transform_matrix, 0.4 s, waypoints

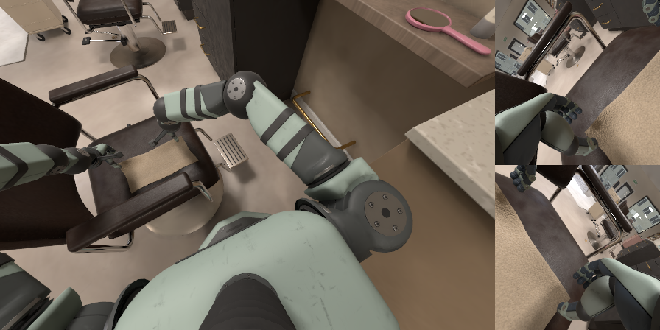R 609 79 68, 1 0 -100, 96 27 1, 45, tips 13 10 105, 17 69 106, 3 68 105, -10 69 102. L 585 302 70, 2 -1 -100, -99 -13 -2, 46, tips 12 -10 105, 18 -69 106, 3 -68 105, -11 -69 102. Camera 110 -25 632, 39 -19 -90, -43 -90 0
right matrix: -0.266 0.964 0.015 0.609 0.964 0.266 -0.002 0.079 -0.005 0.014 -1.000 0.068; gripper: 0.045; thumb: 0.013 0.010 0.105; index: 0.017 0.069 0.106; middle: 0.003 0.068 0.105; ring: -0.010 0.069 0.102
left matrix: 0.128 -0.992 0.020 0.585 -0.992 -0.128 -0.011 0.302 0.014 -0.018 -1.000 0.070; gripper: 0.046; thumb: 0.012 -0.010 0.105; index: 0.018 -0.069 0.106; middle: 0.003 -0.068 0.105; ring: -0.011 -0.069 0.102

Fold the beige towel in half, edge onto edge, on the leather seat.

right matrix: -0.267 0.964 0.013 0.608 0.964 0.267 -0.003 0.080 -0.007 0.012 -1.000 0.073; index: 0.017 0.069 0.105; middle: 0.003 0.069 0.105; ring: -0.011 0.068 0.102
left matrix: 0.128 -0.992 0.018 0.584 -0.992 -0.128 -0.011 0.302 0.013 -0.016 -1.000 0.075; thumb: 0.013 -0.010 0.105; index: 0.018 -0.068 0.106
